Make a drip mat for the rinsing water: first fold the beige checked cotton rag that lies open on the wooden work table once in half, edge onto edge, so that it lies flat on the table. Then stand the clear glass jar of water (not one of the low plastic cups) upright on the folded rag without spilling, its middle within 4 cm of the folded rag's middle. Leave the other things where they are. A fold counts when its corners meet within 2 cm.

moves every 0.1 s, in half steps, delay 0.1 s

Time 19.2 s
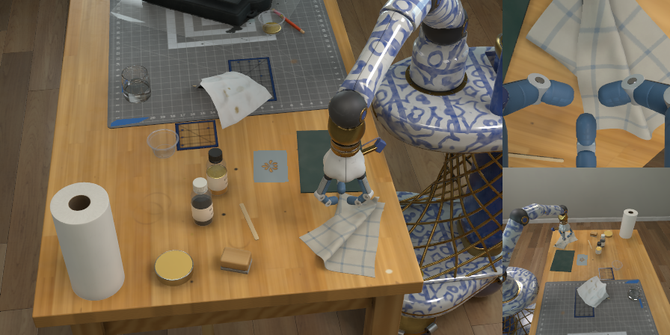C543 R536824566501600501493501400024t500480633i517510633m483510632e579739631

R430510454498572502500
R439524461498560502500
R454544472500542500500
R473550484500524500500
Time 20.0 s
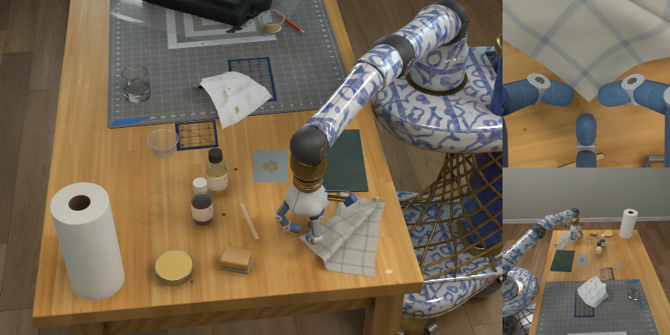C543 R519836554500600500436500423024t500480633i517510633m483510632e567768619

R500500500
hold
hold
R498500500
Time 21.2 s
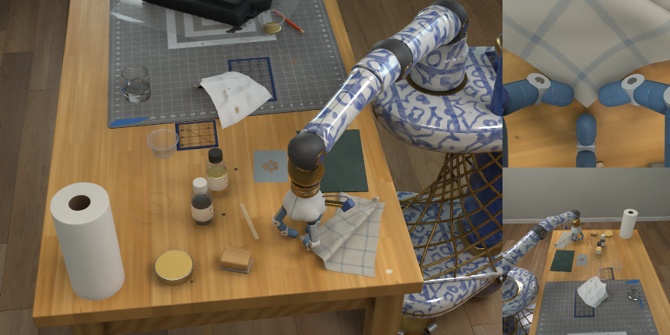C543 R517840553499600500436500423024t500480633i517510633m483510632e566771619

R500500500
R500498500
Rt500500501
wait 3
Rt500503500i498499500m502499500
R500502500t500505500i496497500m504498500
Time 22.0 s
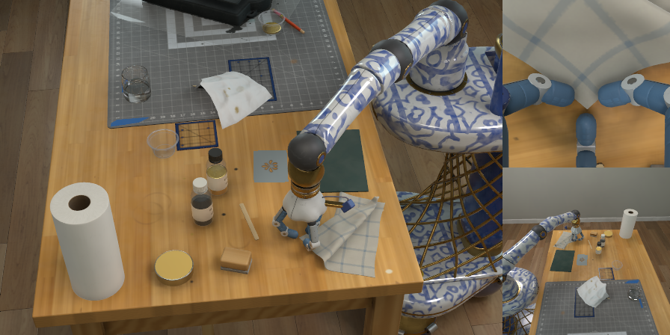C543 R517840553499600500436500423023t500481633i517510632m483510632e566771619

hold
R500502500t500504500i496497500m504498500
Rt500503500i496498500m504498500
R500504500t500504500i496498500m504498500
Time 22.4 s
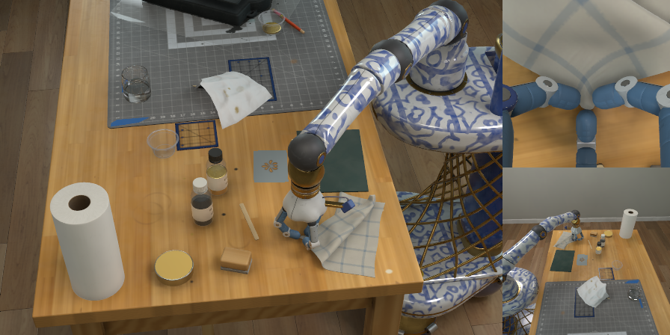C543 R517840553499600500436500423012t500486632i512507632m487508632e566771618

Ri496498500m504498500
Rt500503501i496498501m504497501
Rt500503501i497498501m504497500
Rt500504501i496498501m504497500
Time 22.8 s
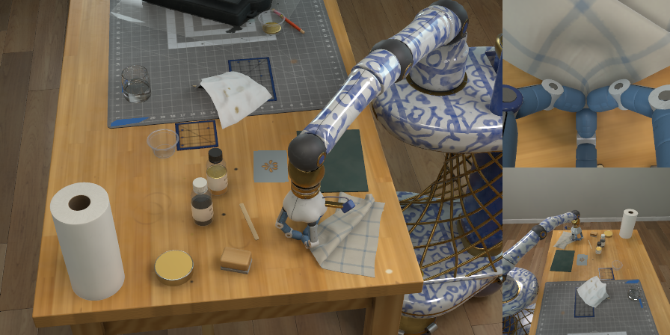C543 R517840553499600500436500423003t500490632i508505632m491505633e566771618

Rt500502500i499500500m505497499
Rt500502499i497498498m504498497
R498504502t500504497i494496496m507496495
hold
Ri494496496
hold
R500504500
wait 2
R504482500500502504500
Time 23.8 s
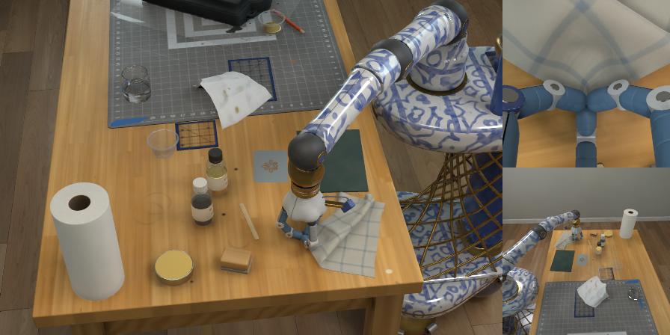C543 R517840553499600500436500423002t500491633i507505633m492505634e566771619

R510464499501502512500
R525446494503506534500
R537440487503510554500
R550440480504512565500
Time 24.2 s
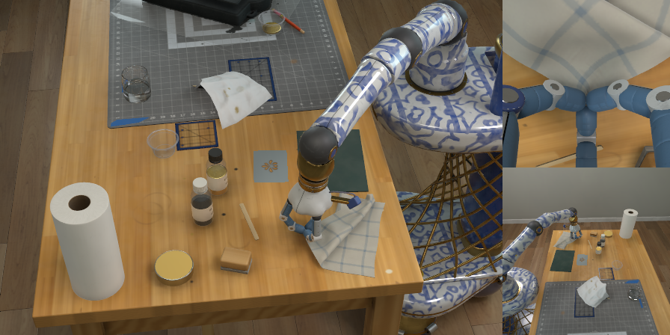C543 R519834553488599501435492425002t500491633i508505633m492505634e574760618

R555450473504512569500
R558464461504512571500
R562476455504512571500
R565494447504510565500
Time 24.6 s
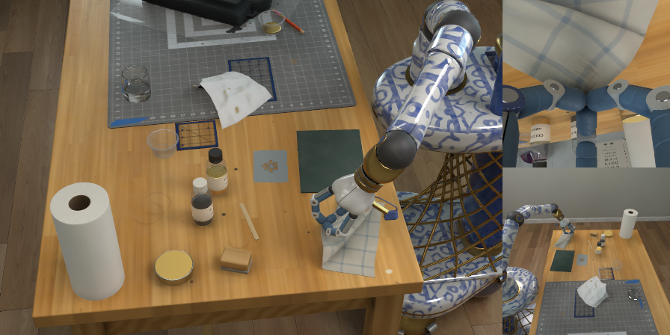C543 R529823547443582505440462430002t500491633i508505633m492505634e602752614

R567510442503510556500
R563528441501506536500
R555542447501502516500
R536542461
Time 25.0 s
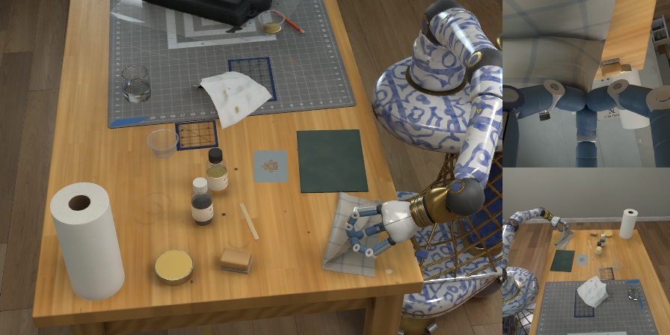C543 R542823536417555511454442433002t500491633i508504633m492505634e617772606

R520536474
R509520489
hold
R502500500
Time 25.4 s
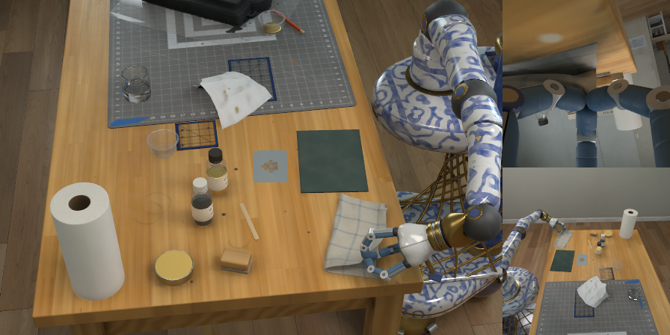C543 R547830530416553511455442433002t500491633i508504633m492505634e611788603

hold
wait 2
Rt500501498i498499497m502498497
Rt500494499i504503499m496502498
Rt500490499i509505499m491505499
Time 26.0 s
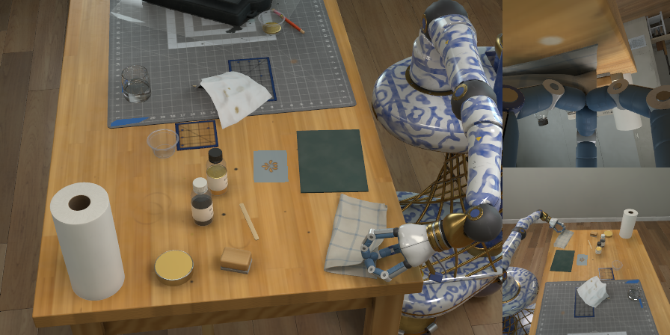C543 R548830530416553511455442433003t500490633i508504633m492505633e611788603

Rt500490500i509506500m491505500
Rt500495501
hold
Ri501500500
